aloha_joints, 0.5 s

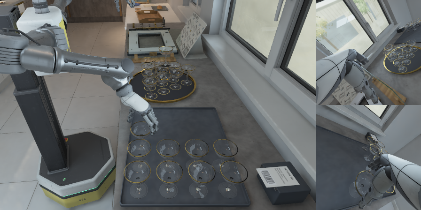R joints 93 123 -112 124 -124 58 -97, 383 -577 128, 0 0 -100, 64 -76 0, 104, tips 9 -10 133, 25 112 135, 6 113 135, -11 113 131. L joints 11 95 19 127 110 -54 3, 517 347 385, 23 -21 -95, -71 63 -31, 104, tips 9 10 133, 25 -112 135, 6 -113 135, -11 -113 131. Torso joints 682. Base. Camera 227 -1237 704, 26 77 -58, 95 -32 0
[0.190, 1.663, 0.326, 2.214, 1.923, -0.945, 0.055, 1.00, 0.009, 0.010, 0.133, 0.025, -0.112, 0.135, 0.006, -0.113, 0.135, -0.011, -0.113, 0.131, 1.616, 2.139, -1.962, 2.157, -2.170, 1.006, -1.692, 1.00, 0.009, -0.010, 0.133, 0.025, 0.112, 0.135, 0.006, 0.113, 0.135, -0.011, 0.113, 0.131, 0.682, 0.000, 0.000, 0.000]

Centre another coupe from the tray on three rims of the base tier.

[0.189, 1.662, 0.328, 2.214, 1.923, -0.946, 0.055, 1.00, 0.009, 0.010, 0.133, 0.025, -0.112, 0.135, 0.007, -0.113, 0.135, -0.011, -0.113, 0.131, 1.588, 2.103, -1.996, 2.156, -2.228, 0.972, -1.618, 1.00, 0.008, -0.010, 0.133, 0.025, 0.112, 0.135, 0.006, 0.113, 0.135, -0.011, 0.113, 0.131, 0.682, 0.000, 0.000, 0.000]
